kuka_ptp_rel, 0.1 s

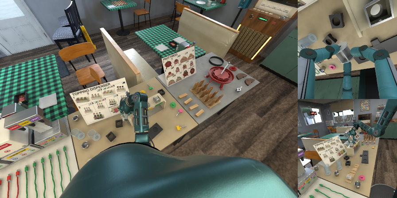R joints 21 15 98 46 -91 134, 490 -40 212, 1 24 -97, -78 -60 -15, 31, tips 0 -27 152, 14 8 149, -24 14 152. Torso joints 839. Base. Head -25 55. Camera 95 -31 923, 52 -24 -82, -42 -91 0

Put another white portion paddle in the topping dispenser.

PTP_REL {A1 1.63, A2 2.46, A3 -3.93, A4 0.60, A5 -0.08, A6 -2.11}
GRIP(14.7)
